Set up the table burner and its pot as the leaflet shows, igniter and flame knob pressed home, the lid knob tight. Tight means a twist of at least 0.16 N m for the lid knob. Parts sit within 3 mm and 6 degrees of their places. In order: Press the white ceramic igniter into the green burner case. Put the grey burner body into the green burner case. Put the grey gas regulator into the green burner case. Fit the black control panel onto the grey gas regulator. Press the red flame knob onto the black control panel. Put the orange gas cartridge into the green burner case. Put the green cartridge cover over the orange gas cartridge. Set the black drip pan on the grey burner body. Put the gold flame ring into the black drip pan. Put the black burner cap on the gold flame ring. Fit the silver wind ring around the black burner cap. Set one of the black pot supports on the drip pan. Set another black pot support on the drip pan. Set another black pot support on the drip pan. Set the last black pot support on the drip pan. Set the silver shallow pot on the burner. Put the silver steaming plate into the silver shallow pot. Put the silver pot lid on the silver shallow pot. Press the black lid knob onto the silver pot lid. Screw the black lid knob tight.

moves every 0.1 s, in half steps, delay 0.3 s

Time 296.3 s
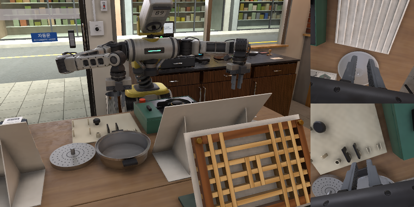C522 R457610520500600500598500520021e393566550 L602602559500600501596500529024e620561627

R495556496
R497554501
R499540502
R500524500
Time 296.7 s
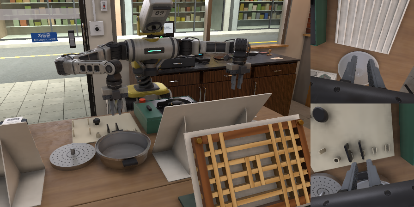C522 R454618518500600500595500530021e390569552 L602602559500600501596500529024e620561627

hold
R500502500
hold
hold
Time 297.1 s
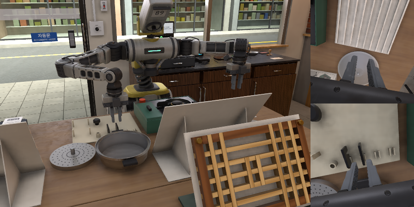C522 R453627518500600500595500530021e390571553 L602602558500600501596500529024e620561627

R500502500
R500508500
R500512500
R499512502
R499512502e500496500
R500512500
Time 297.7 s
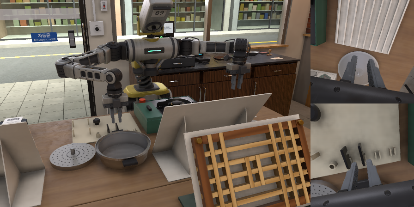C522 R453628518500600500595500530021e390572553 L602602559500600501596500529024e620561627

R500510500
R500512500
R500512500
R500512500
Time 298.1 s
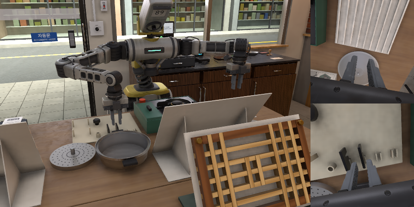C522 R453631518500600500595500530021e390571553 L602602559500600501596500529024e620561627

R500512500
R502512501
R502510501
R502510501
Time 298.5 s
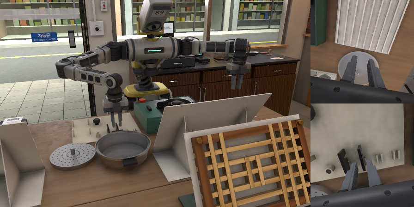C522 R453634518500600500595500530021e390572553 L602602559500600501596500529024e620561627

R500512500
R500512500
hold
R500502500
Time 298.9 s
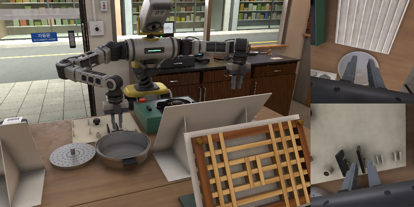C522 R453636518500600500595500530021e391573553 L602602559500600501596500529024e620561627

hold
hold
R500500500500500500494
hold
R500500500500500500495
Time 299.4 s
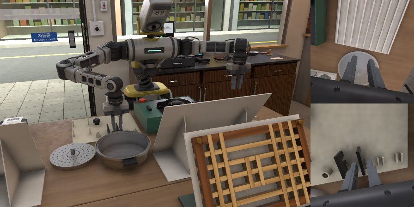C522 R453638518500600500595500530021e391574553 L602602559500600501596500529024e620561627

hold
R500500500500500500497
hold
hold
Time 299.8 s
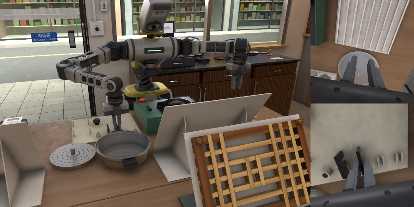C522 R453638518500600500595500530009e391574553 L602602559500600501596500529024e620561627

hold
R500486500500500500497
R500470500
R498452499
R497438501500500500504
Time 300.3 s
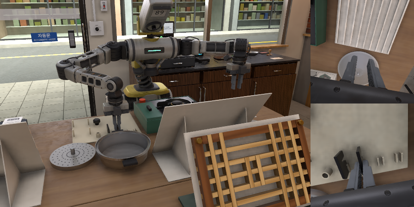C522 R453638518500600500595500530006e391574553 L602602559500600501596500529024e620561627

R497430501
R500430506
R507440511500508500500
R516452516500518500500
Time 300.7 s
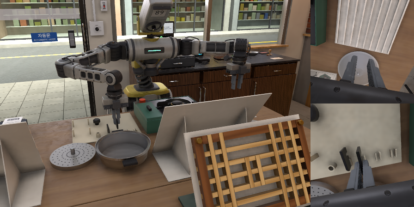C522 R453630518500600500595500530006e390571553 L602602558500600501596500529024e620561627

R526464523502528501500
R533470527502536501500
R536476531500538500500
R536480531500538500500
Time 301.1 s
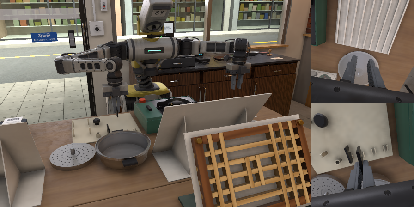C522 R455615520500600499597500524006e390567552 L602602559500600501596500529024e620561627

R534482532500538500500e520490483
R530484531500538500500
R530488531500538500500
R531490529501538498500
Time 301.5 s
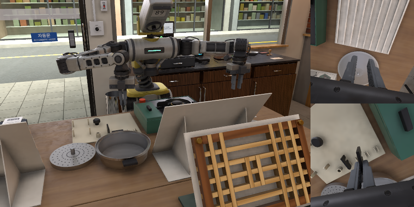C522 R462609527500600500600500496006e395566549 L602602559500600501596500529024e620561627

R529492528501538498500
R528494530500538500500
R529496526500538500500
R531498522500538500500
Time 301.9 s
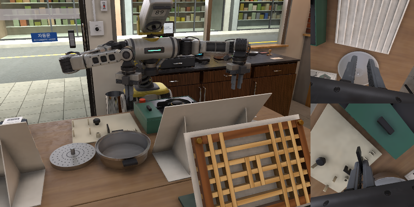C522 R469606533500600500595500467006e399565545 L602602558500600501596500529024e620561627

R529498522500538500500
R528500524501538498500
R526502525501538498500e525494489
R525502527500538500500
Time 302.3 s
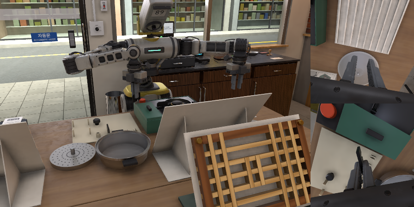C522 R475605539500600500581500442006e405565542 L602602559500600501596500529024e620561627

R527500528500538500500
R525500527500540500500
R525498527500540500500
R525498527500538500500
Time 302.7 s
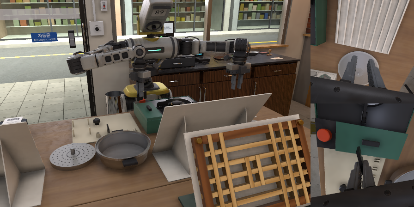C522 R481606544500600500561500421006e410564539 L602602558500600501596500529024e620561627

R527500528501538498500
R528500526501538498500
R526498525500538500500
R526496525500538500500
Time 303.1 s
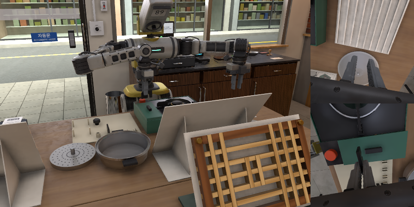C522 R487606550500600500536500407006e418564536 L602602559500600501596500529024e620561627

R526498525500538500500
R526500525500538500500e536488493
R524500524500538500500
R524498524501538498500
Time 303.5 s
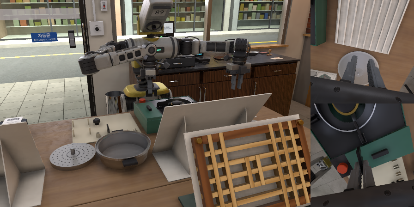C522 R493605556500600500507500400006e425564534 L602602559500600501596500529024e620561627

R526498525501538498500
R527498526500538500500
R528498526500538500500
R528498526500538500500
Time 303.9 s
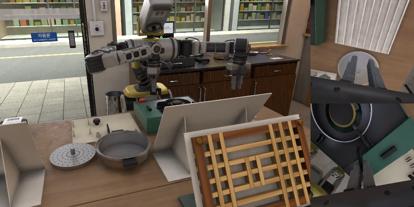C522 R497605561500600499482499402006e433562533 L602602558500600501596500529024e620562627

R529500526500538500500
R529500526500538500500
R529500526501538498500
R528502530501538498500
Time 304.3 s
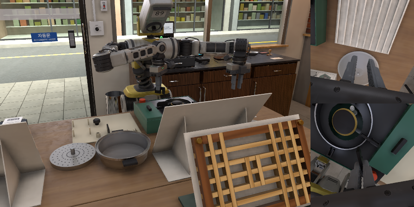C522 R503605566500600500455500411006e442560532 L602602558500600501596500529024e620562627

R530502531500538500500
R531502529500538500500
R530504531500538500500
R530506531500538500500
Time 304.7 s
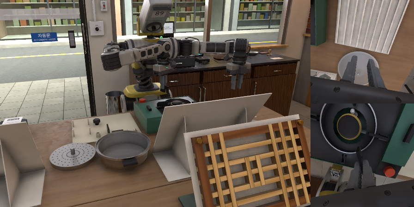C522 R510605573500600500428500430006e451559533 L602602558500600501596500529024e620562627

R529512526500538500500
R526520519501536498500
R515528511501522498500
R505532504
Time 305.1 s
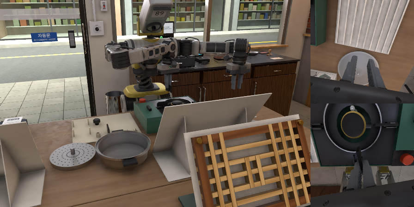C522 R517606580500600500411499454006e461558535 L602602558500600501596500529024e620562627

R500528500
R499522502
R499512502
hold
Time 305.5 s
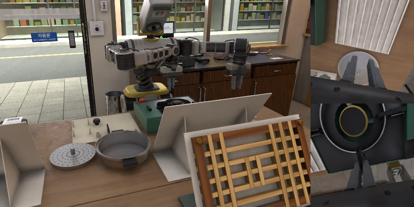C522 R521612583500600500405500470006e465561537 L602602559500600501596500529024e620562627

hold
hold
R499502497
R501504498
R500504500
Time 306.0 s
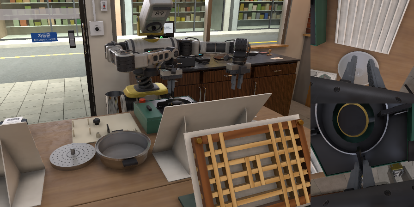C522 R521615583500600500405500469006e465562537 L602602558500600501596500529024e620562627

R500504500501500503500
R500506500
R500506500500500500500
R500504500
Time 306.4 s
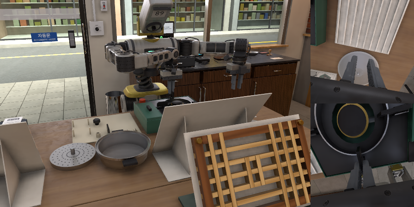C522 R521616583500600500405500469006e465563537 L602602559500600501596500529024e620562627

R500504500
R500506500
R500506500
R500506500
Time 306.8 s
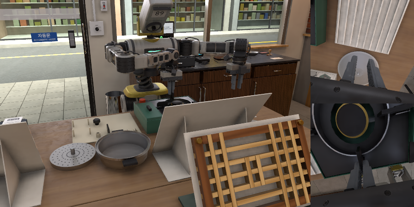C522 R521617583500600500405500469006e465563537 L602602559500600501596500529024e620562627

R500506500
R500506500
R500506500
R500506500
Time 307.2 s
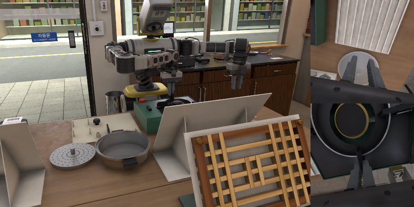C522 R521618583500600500405500469006e465564537 L602602559500600501596500529024e620562627

R500504500
R500504500
R500504500
R500504500
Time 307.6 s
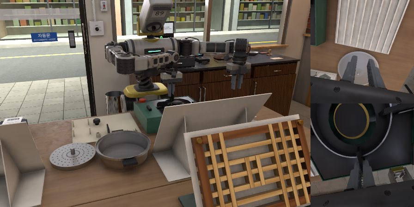C522 R521620583500600500405500470006e465565537 L602602559500600501596500529024e620562627

R500504500
R500506500
R500506500
R500506500
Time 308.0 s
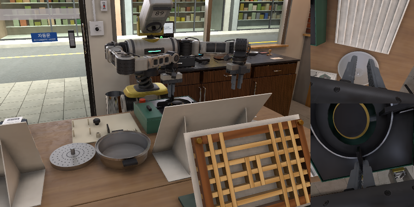C522 R521621583500600500405500470006e465565537 L602602558500600501596500529024e620562627

R499506502
R499508502
R500500500
hold
hold
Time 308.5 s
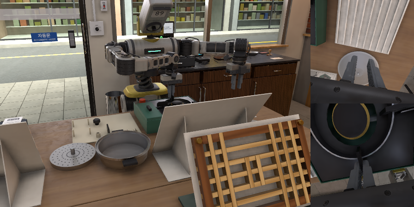C522 R521622583500600500405500469006e465566537 L602602558500600501596500529024e620562627

hold
hold
hold
R499500502500500500514
R499500502500500500512
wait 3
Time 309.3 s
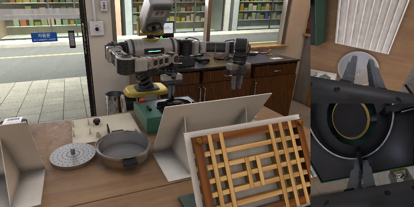C522 R521622583500600500405500469019e465566537 L602602559500600501596500529024e620562627

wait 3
R498486499
R499468497
R499452497
R495446496
R480452483
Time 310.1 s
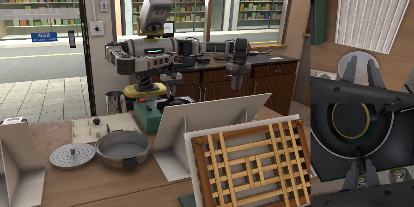C522 R521621583500600500405500469018e465565537 L602602558500600501596500529024e620562627

R464464468
R448480452
R439492443
R433500441
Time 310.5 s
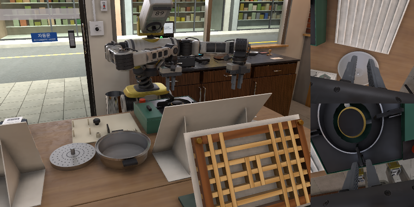C522 R520611582500600500405500470018e463560536 L602602559500600501596500529024e620562627

R432502443
R433500441
R433500439
R433500441
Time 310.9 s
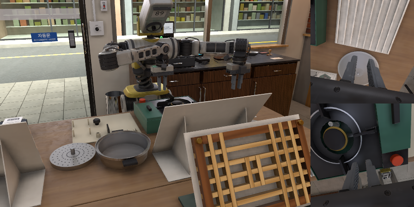C522 R506607569500600500405500469018e444559533 L602602558500600501596500529024e620562627

R432500443499502502505
R434500443
R435500441
R433500439500500500500
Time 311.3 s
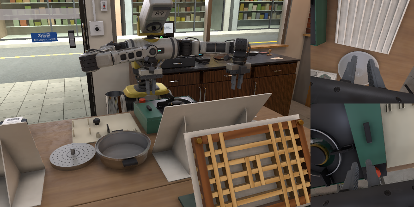C522 R491607556500600500405500469018e423561535 L602602558500600501596500529024e620562627

R433500439
R433500441
R432500443500500500503
R432502445
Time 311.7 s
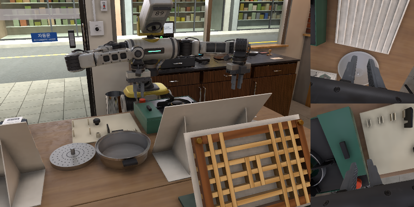C522 R476607543500600500405500470023e405562541 L602602559500600501596500529024e620562627

R432504445497500501494
R432504443
R434506443
R442514450
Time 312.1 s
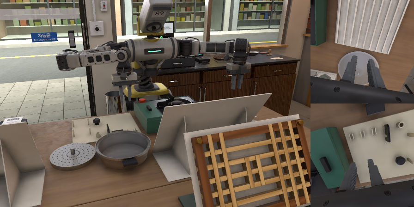C522 R461608531500600501405500470026e393563550 L602602559500600501596500529024e620562627

R452526459
R468546475e488504513
R482564490
R493564496
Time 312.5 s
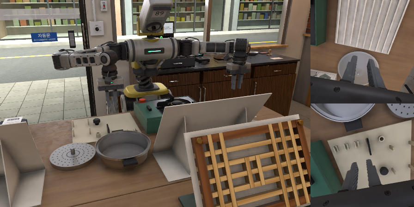C522 R449609520500600500405500470020e386563556 L602602559500600501596500529024e620562627

R499556497
R503540499
R502526501
R500512500
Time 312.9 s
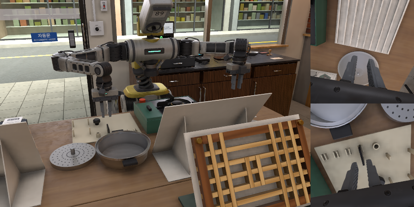C522 R443620516499600500405500470020e384566558 L602602559500600501596500529024e620562627

hold
hold
hold
R502504501
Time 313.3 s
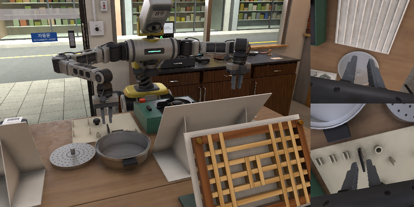C522 R443628515500600500405499470020e385567558 L602602558500600501596500529024e620562627

R503508499
R503510497
R503510499
R503510499501502498500
R503510499
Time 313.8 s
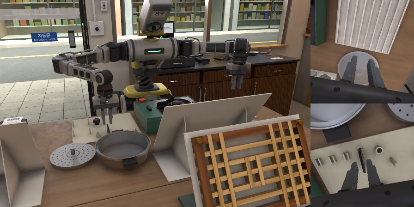C522 R443629515500600500405499470020e385568558 L602602559500600501596500529024e620562627

R503510499
R500512500
R500512500
R500512500
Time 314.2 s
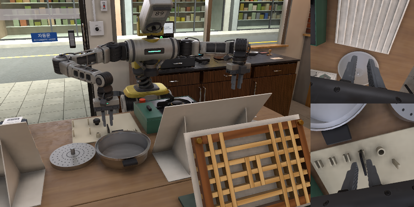C522 R444631515500600500404500471020e385568557 L602602558500600501596500529024e620562627

R502512501
R502514501
R500514500
R498512499
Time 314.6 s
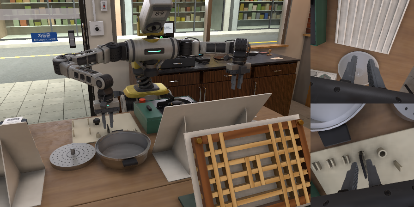C522 R444633515500600500404500471020e386569557 L602602559500600501596500529024e620562627

R498510499
hold
hold
hold
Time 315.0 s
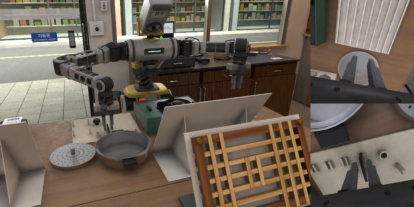C522 R444637515500600500404500471020e386570557 L602602559500600501596500529024e620562627

R501500498500500500494
hold
R500500500500500500494
R500500500500500500495
hold
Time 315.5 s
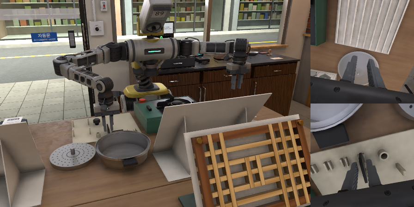C522 R443637515500600500404500471018e386570557 L602602559500600501596500529024e620562627

R500500500500500500497
hold
hold
hold
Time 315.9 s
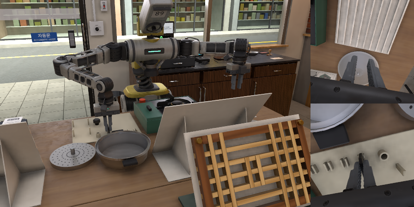C522 R444637514500600500404500471008e386570557 L602602559500600501596500529024e620562627

hold
R500486500500500500504
R500472500
R500452500
R500436500
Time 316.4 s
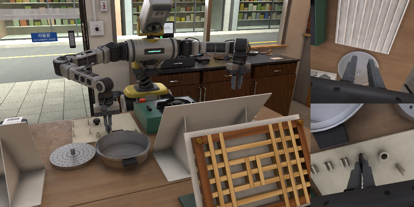C522 R443637515500600500404500471006e386570557 L602602558500600501596500529024e620562627

R500422500
R501420503
R505420504
R511424506502498501500e507474490
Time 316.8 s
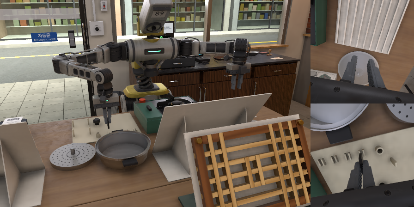C522 R444625515500600500404500471006e385568557 L602602558500600501596500529024e620562627

R525444512502488501500
R543466522500478500500
R561486532500472500500
R573496536500470500500
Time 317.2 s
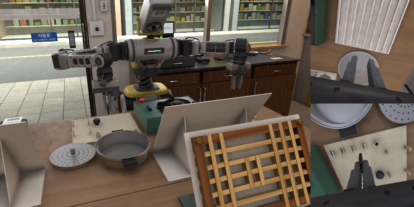C522 R445610515500600500404500470006e386563556 L602602558500600501596500529024e620562627

R579500536500468500500
R579500536500466500500
R576502537500468500500
R575502541501468498500e555494465
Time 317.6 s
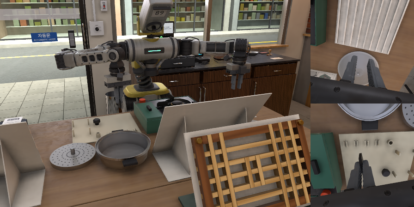C522 R459605523500600500414500450006e392562551 L602602559500600501596500529024e620561627

R575500541501468498500
R578498540500468500500
R576500539500468500500
R573500540500468500500
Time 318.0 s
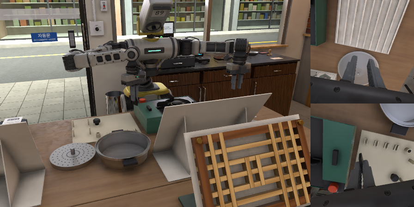C522 R476606531500600500429500430006e404562542 L602602558500600501596500529024e620561627

R574500538501466498500
R577498535501466498500
R577498535500468500500
R576498539500468500500
